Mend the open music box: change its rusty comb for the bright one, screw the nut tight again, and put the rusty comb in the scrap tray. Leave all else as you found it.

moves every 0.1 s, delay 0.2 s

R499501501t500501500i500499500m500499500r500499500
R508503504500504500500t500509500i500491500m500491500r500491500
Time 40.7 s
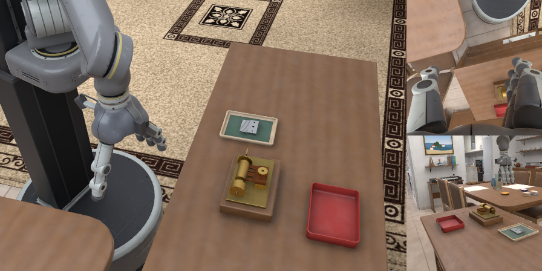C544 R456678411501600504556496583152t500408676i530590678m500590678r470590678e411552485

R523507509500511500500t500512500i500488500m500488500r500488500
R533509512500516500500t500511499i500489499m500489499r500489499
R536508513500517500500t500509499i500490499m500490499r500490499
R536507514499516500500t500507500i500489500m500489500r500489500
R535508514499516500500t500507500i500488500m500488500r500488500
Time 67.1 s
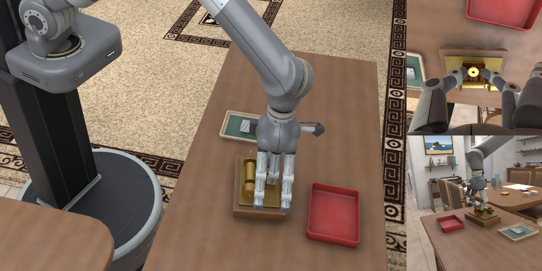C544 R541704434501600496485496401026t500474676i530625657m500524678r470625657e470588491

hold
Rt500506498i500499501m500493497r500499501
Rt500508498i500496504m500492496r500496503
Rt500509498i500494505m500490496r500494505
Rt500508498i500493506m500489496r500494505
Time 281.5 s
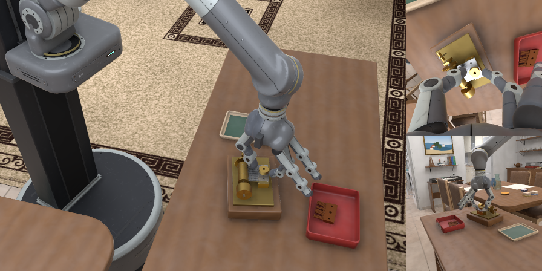C544 R535704435504600499590496457033t500471676i530624657m500527678r470625657e461582480

R499500501500466500500
R499500502500466500500
R499500501500466500500
R499501501500466500500
R499500501500466500500
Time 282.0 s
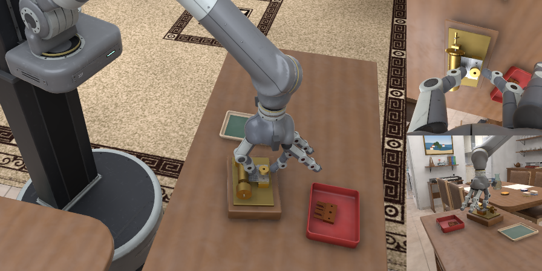C544 R535704434504600502599496515033t500471676i530625657m500527678r470625657e458582476

R499500501500466500500
R499500500500466500500
R499500500500466500500
R500500501500466500500
R499500501500467500500
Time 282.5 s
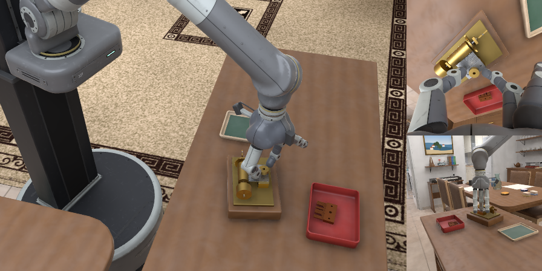C544 R535704432502600504568496574033t500471676i530625657m500527678r470625657e455583471

R499501501500471500500
R498501501500476500500
R499500501500482500500
R499500501500488500500
R498500501500494500500
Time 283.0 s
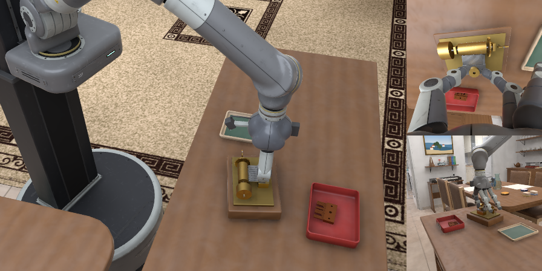C544 R536704432499600504515496599033t500471676i530625657m500527678r470625657e453584467

hold
hold
hold
hold
hold
R500501501t500504500m500495500
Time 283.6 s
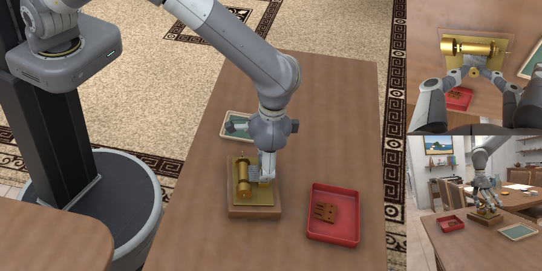C544 R536704432498600504504496600033t500471676i530625657m500527678r470625657e453584466

R501501500
Rt500504500
Rt500504500m500495500
Rt500504500m500495500
R499501501t500504500m500495500
Rt500504500m500501500
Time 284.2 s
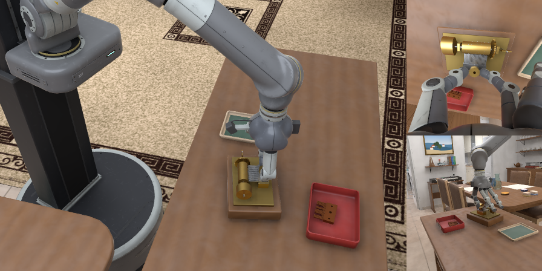C544 R537705432498600504504496600022t500476676i530625657m500521678r470625657e453585466

Rt500502499m500495498
R499501501t500505498i500495504m500489496r500497503
Rt500509496i500493506m500481493r500492506
Rt500510496i500493506m500481493r500491508
Ri500492506r500492506
Ri500492506r500492506
R499500501500503500500i500492506r500492506
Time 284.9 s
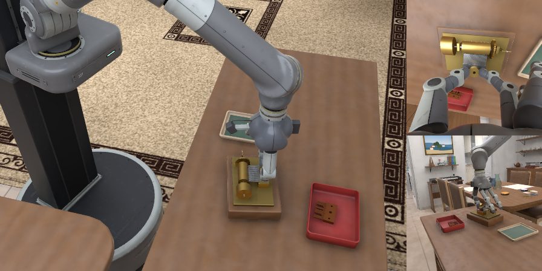C544 R537705432498600504504496600018t500478675i530619662m500519678r470618662e453585466

R499500501500506500500i500492505r500492505
R499501501500508499500i500492505r500492505
R499501501500511499500i500492505
R498501501500514500500i500492505r500493504
R498501501500515500500
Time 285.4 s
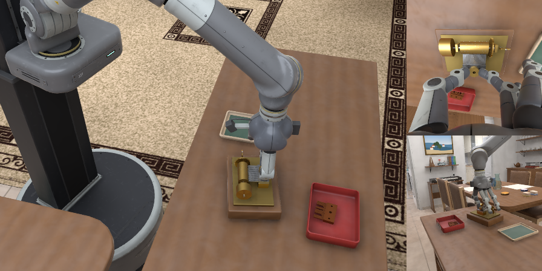C544 R537705432500600505514496599018t500478675i530606671m500519678r470606671e453584467

R498501501500515500500
R498501501500515500500i500499500r500497501
R498501502500515500500
R498501502500515500500r500498501
R498500502500515500500i500498501r500496501
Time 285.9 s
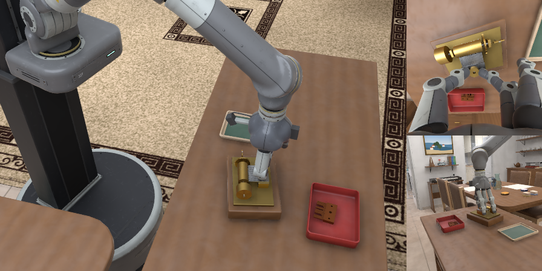C544 R536705432501600505542496591018t500478675i530599675m500519678r470599675e454583469

R498501502500515500500
R498501501500515500500
R498501501500515501500
R498501501500516500500
R498502501500515500500
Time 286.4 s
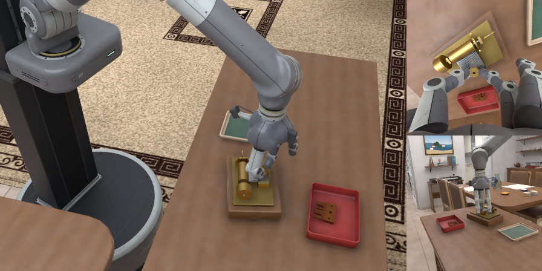C544 R536705432502600504566496575018t500478675i530597676m500519678r470594676e456583471

R498501502500515500500
R498501501500515500500
R498501501500515500500
R498501501500515500500
R498501501500515500500
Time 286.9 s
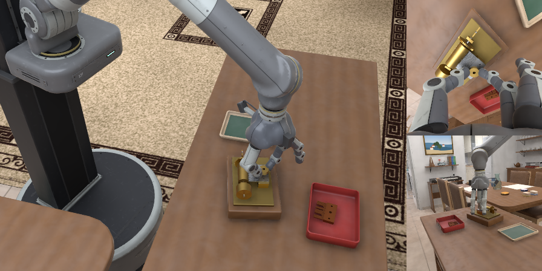C544 R535705433503600503584496555018t500478675i530597676m500519678r470594676e456583473

R498501501500515500500
R498501501500515500500
R498501501500516501500
R499501502500515501500
R498501501499515500500
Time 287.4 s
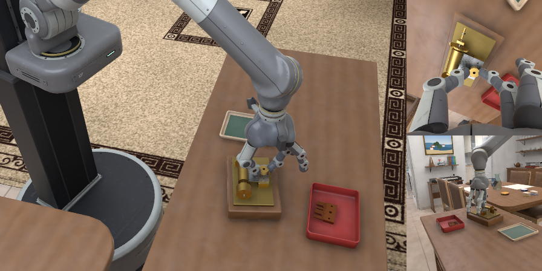C544 R535705433504600503596495528018t500478675i530597676m500519678r470594676e458582475

R498501501499515500500
R498501502500515500500
R498501501500515500500
R498501501500514500500
R498501502500512500500
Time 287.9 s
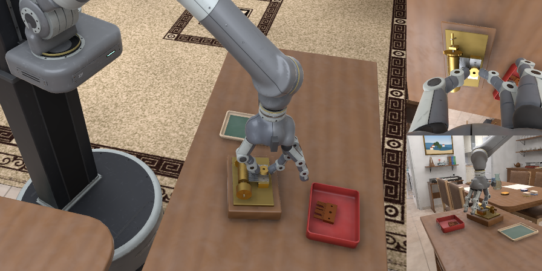C544 R535705434504600501600496498018t500478675i530597676m500519678r470594676e459582477

R498501502500509500500
R498501502500507500500
R498501502500504500500
hold
hold
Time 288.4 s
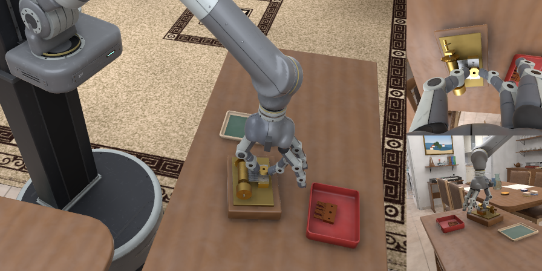C544 R535705434505600500597496476018t500478675i530597676m500519678r470594676e460582479

R498501502500502500500
R498501502500504500500
R498501502500507500500
R498501502500509500500
R499501502500511501500
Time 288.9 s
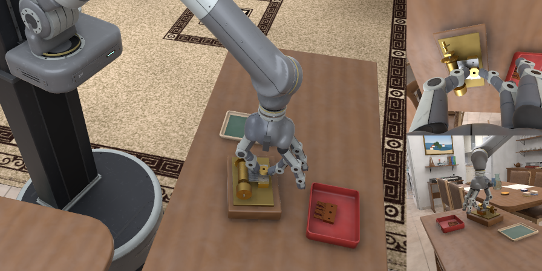C544 R535705434505600500596495473018t500478675i530597676m500519678r470594676e460582479

R499501502500513501500
R498501502500514500500
R498501502500514500500
R498501502500514500500
R498501501500514500500
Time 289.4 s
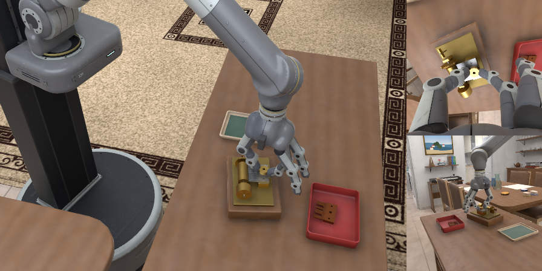C544 R535705435504600499586496449018t500478675i530597676m500519678r470594676e462582481

R497501501500515500500
R497501500500515500500
R496501500500515501500
R496502499500515501500
R495502498500515501500
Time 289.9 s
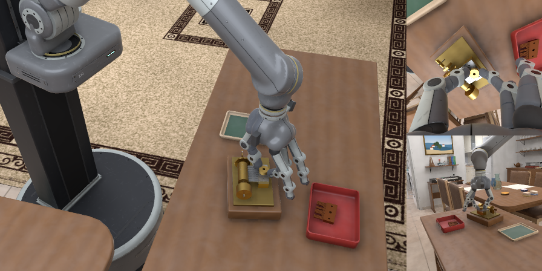C544 R536705436505600498571495430019t500479675i530597676m500520678r470594676e462582483

R494502498500515501500
R494501498500515501500
R494501498500515501500
R494501498500515501500
R494501498500515501500
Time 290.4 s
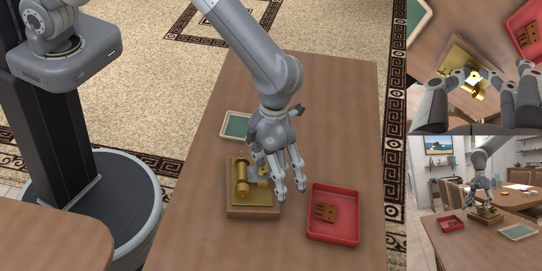C544 R537705436505600497550495413017t500480674i530597676m500520678r470594676e464582485

R494501499500516502500t500508498i500499500m500482493
R494501499500515502500
R494501500500515501500t500507498i500499500
R494501499500515501500t500507498i500498500
R494501500500515501500m500487495
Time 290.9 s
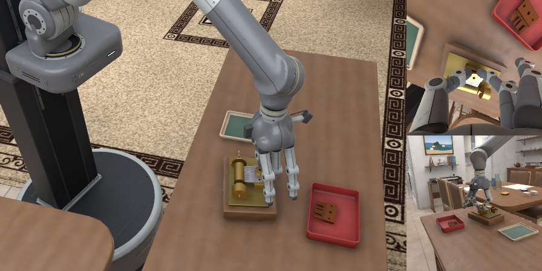C544 R537705436503600496524496403008t500484674i530596676m500515677r470594676e465583487

R495500501500514500500
R495501501500512500500
R495501501500510501500
R495501501500508501500
R495501502500506500500
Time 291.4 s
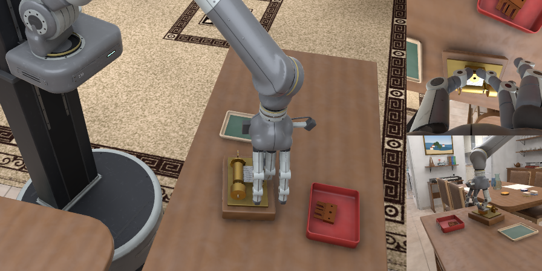C544 R537705436502600496495496400005t500485673i530594676m500514677r470594676e467584490

R495501502500503500500
hold
hold
Rt500502499m500493498
R496500502t500499500m500500501
Rt500498500m500501500
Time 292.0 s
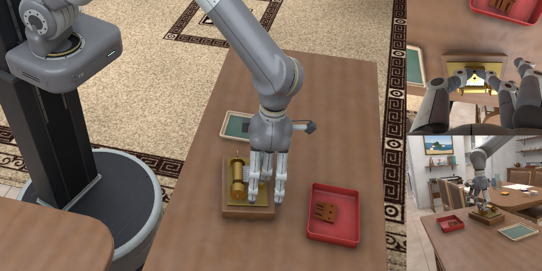C544 R537705435501600496488496401005t500485673i530594676m500514677r470594676e467584490

Rt500497500m500502499
Rt500496500m500503499
Rt500491501i500509496m500508500r500509496
Rt500490501i500519490m500511500r500516492
Rt500491502i500518490m500511501r500521488
